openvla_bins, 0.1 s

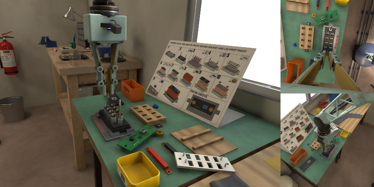R -119 -20 661, -3 94 34, -88 14 -46, 14. Camera 325, 2 -94 -34

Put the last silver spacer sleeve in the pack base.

128 133 130 128 128 128 13
